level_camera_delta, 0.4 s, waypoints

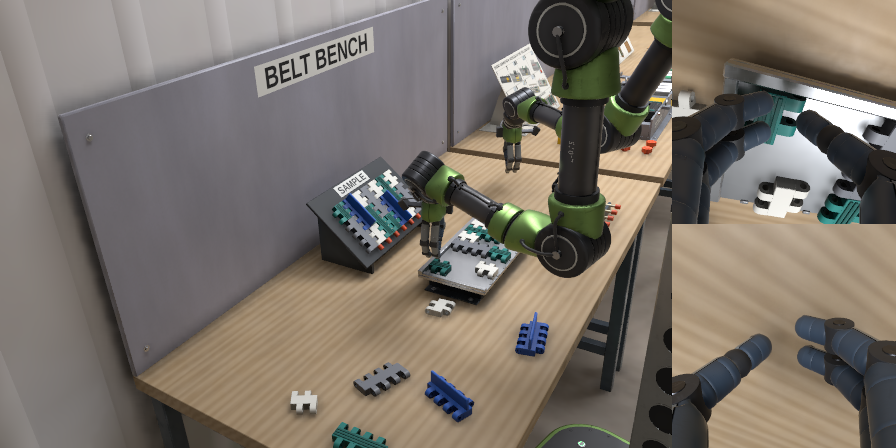R 493 750 1819, 1 100 0, 2 0 -100, 16, tips 0 -17 145, 12 16 146, -12 16 146. L 179 726 1282, 0 100 1, 43 -1 90, 16, tips 0 17 145, 12 -16 146, -12 -16 147. Base. Camera 1641, -4 45 89, 100 8 0

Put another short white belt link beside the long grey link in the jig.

R500500500t500500500i500500500m500500500 L418501395499488500499t500500500i500500500m500500500 B500500500
